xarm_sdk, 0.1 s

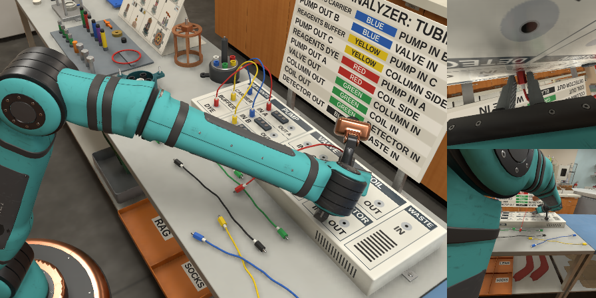R 786 -459 78, 75 40 -53, -47 88 0, 20. Camera 105 -848 769, 48 59 -65, 78 -63 0
arm.set_servo_cartesian([786.4, -459.0, 78.5, 179.8, 58.1, -152.0])
arm.set_gripper_position(151)

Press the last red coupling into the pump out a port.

arm.set_servo_cartesian([785.9, -458.8, 78.2, 179.8, 58.1, -152.1])
arm.set_gripper_position(155)
